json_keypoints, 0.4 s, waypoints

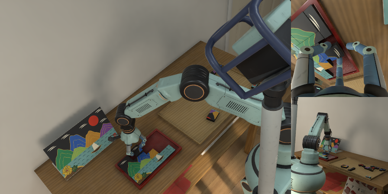R 484 361 43, 0 0 -100, 51 -86 0, 46, tips 0 -33 146, 25 14 145, -27 16 146. Base. Camera -226 748 1221, 56 -40 -73, -69 -71 -13
{"arm": {"points": [483.6, 361.3, 163.4, 467.0, 389.8, 43.4, 500.4, 333.0, 43.4], "thumb": [0.0, -32.9, 146.3], "index": [24.6, 14.2, 145.1], "middle": [-27.1, 16.0, 146.2]}, "base": [0.0, 0.0, 0.000]}

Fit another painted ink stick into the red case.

{"arm": {"points": [482.3, 361.0, 157.6, 469.2, 383.2, 37.7, 495.1, 339.4, 37.5], "thumb": [0.0, -30.5, 145.7], "index": [24.7, 14.2, 145.1], "middle": [-24.9, 13.4, 145.2]}, "base": [0.1, 0.1, 0.000]}
